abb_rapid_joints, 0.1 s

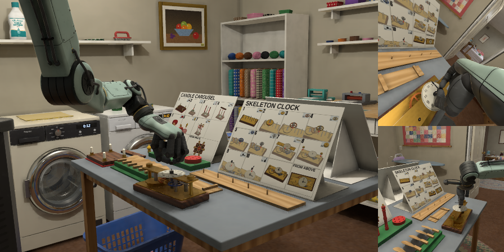R joints -16 13 74 -41 -98 103, 532 -16 104, 0 -9 -100, 1 -100 9, 0, tips 22 42 129, 25 67 131, 8 54 76, -13 52 68. Torso joints 841. Base. Camera -456 -642 415, 86 49 -16, 49 -87 -3
MoveAbsJ [-15.7,12.9,73.9,-40.7,-98.3,102.6], vmax, fine, tool0;
g_MoveTo 0.0;
Set_thumb [22.1,41.5,129.1];
Set_index [24.5,67.0,131.0];
Set_middle [8.1,53.9,76.1];
Set_ring [-13.4,52.0,67.7];
Set_torso [841.2];
Set_base [0.0,0.0,0.0];

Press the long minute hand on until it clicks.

MoveAbsJ [-15.7,12.9,72.7,-40.3,-97.0,103.3], vmax, fine, tool0;
Set_thumb [24.1,46.5,126.1];
Set_index [25.5,62.0,128.0];
Set_middle [8.1,53.9,76.0];
Set_ring [-13.4,52.1,67.7];
Set_base [0.1,0.0,0.0];
